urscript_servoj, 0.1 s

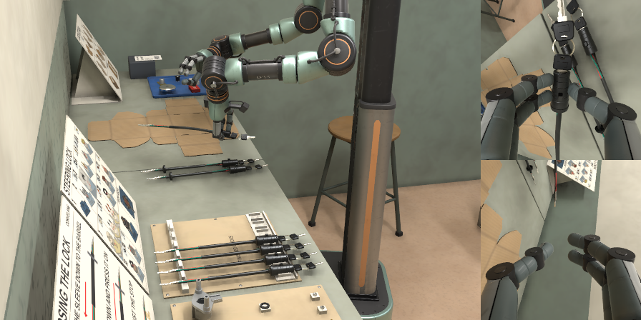R joints 0 1 74 85 -61 -107, 505 -39 198, 45 87 -21, 0 24 97, 17, tips 0 -18 146, 12 16 147, -12 16 147. L joints -11 26 96 53 -86 -102, 350 265 127, -3 -47 -88, 20 86 -46, 15, tips 0 16 145, 12 -16 146, -12 -16 146. Torso joints 931. Base. Camera 174 1969 804, 7 -91 -41, -100 -8 1
servoj([0.0074, 0.0122, 1.2981, 1.4818, -1.0635, -1.8711]) # right
rq_move(221) # right
set_thumb([0.000, -0.018, 0.146]) # right
set_index([0.012, 0.016, 0.147]) # right
set_middle([-0.012, 0.016, 0.147]) # right
servoj([-0.1923, 0.4467, 1.6806, 0.9286, -1.4992, -1.7777]) # left
rq_move(224) # left
set_thumb([0.000, 0.016, 0.145]) # left
set_index([0.012, -0.016, 0.146]) # left
set_middle([-0.012, -0.016, 0.146]) # left
set_torso([0.931])
set_base([0.000, 0.000, 0.0000])

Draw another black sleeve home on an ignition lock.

servoj([0.0046, 0.0110, 1.2937, 1.5012, -1.0447, -1.8987]) # right
set_index([0.012, 0.017, 0.147]) # right
set_middle([-0.012, 0.016, 0.146]) # right
servoj([-0.2721, 0.5855, 1.6820, 0.9896, -1.3915, -1.7154]) # left
rq_move(254) # left
set_thumb([0.000, -0.004, 0.135]) # left
set_index([0.012, 0.001, 0.139]) # left
set_middle([-0.012, 0.002, 0.137]) # left
set_base([0.000, 0.000, -0.0001])
